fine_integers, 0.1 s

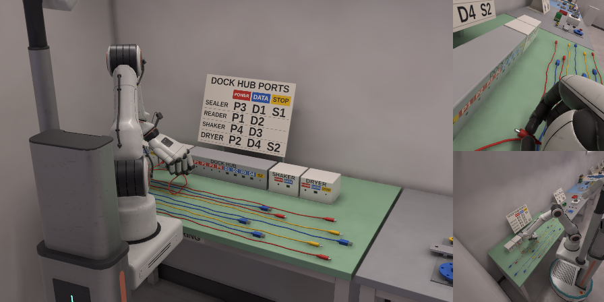R 569 97 47, 27 -4 -96, -14 -99 0, 0, tips 24 53 154, 26 79 156, 10 64 89, -14 60 80, -31 60 72. Base. Camera -1071 -776 831, 87 36 -35, 38 -93 -1
56944,9677,4698,30842,-2112,4269,0,2405,5350,15380,2599,7884,15644,957,6361,8925,-1404,6025,7955,-3117,5962,7234,0,0,0

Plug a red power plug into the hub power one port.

57675,9597,4562,30935,-2196,3941,0,2778,7556,14158,3120,5617,14251,958,6365,8918,-1421,6057,7914,-3029,5889,7232,4,-1,1
